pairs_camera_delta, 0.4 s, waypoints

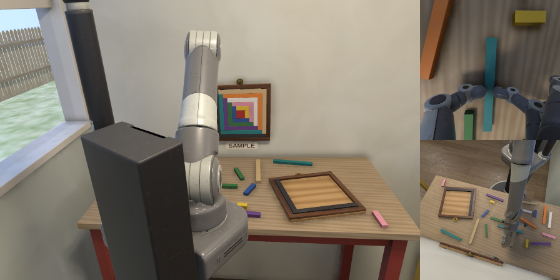R -50 173 1390, -6 87 50, 14 -49 86, 12, tips 0 -20 158, 30 121 160, 0 15 160, -30 121 160. Base. Camera 1573, -6 -91 -40

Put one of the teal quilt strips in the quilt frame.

position x=-1 y=-22 z=-10 rotation rx=+0.1 ry=+0.0 rz=+0.0 grip=-12 thumb thumb_x=+0 thumb_y=+2 thumb_z=-1 index index_x=+0 index_y=-13 index_z=+9 middle middle_x=+0 middle_y=-4 middle_z=-1 ring ring_x=+0 ring_y=-13 ring_z=+9 | base forward=+0 left=+0 turn_left=+0.0
